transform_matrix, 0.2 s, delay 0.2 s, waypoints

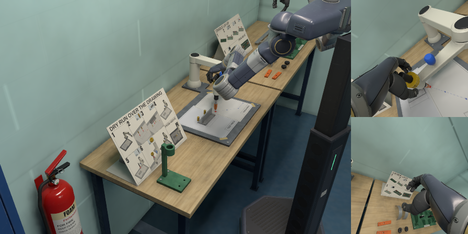R 557 -360 504, 34 0 -94, 94 0 34, 41, tips 15 19 124, 23 74 125, 6 75 125, -10 40 66, -22 39 59. L 502 151 206, 0 -1 -100, -95 -33 0, 57, tips 15 -11 124, 24 -83 125, 6 -83 125, -10 -41 66, -21 -39 59. Base. Camera -778 1389 1161, 67 -49 -56, -60 -80 0
right matrix: 0.001 0.940 0.342 0.557 1.000 -0.001 0.001 -0.360 0.002 0.342 -0.940 0.504; gripper: 0.041; thumb: 0.015 0.019 0.124; index: 0.023 0.074 0.125; middle: 0.006 0.075 0.125; ring: -0.010 0.040 0.066; little: -0.022 0.039 0.059
left matrix: 0.327 -0.945 0.005 0.502 -0.945 -0.327 -0.007 0.151 0.008 -0.002 -1.000 0.206; gripper: 0.057; thumb: 0.015 -0.011 0.124; index: 0.024 -0.083 0.125; middle: 0.006 -0.083 0.125; ring: -0.010 -0.041 0.066; little: -0.021 -0.039 0.059
base: 0.000 0.000 0.000

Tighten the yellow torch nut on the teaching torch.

right matrix: 0.001 0.939 0.343 0.557 1.000 -0.001 0.001 -0.360 0.001 0.343 -0.939 0.504; thumb: 0.015 0.018 0.124; index: 0.023 0.075 0.125; ring: -0.010 0.041 0.066; little: -0.021 0.039 0.060
left matrix: 0.394 -0.919 -0.001 0.501 -0.919 -0.394 0.000 0.152 0.000 0.001 -1.000 0.205; gripper: 0.058; index: 0.024 -0.083 0.126; ring: -0.010 -0.041 0.065; little: -0.022 -0.039 0.058
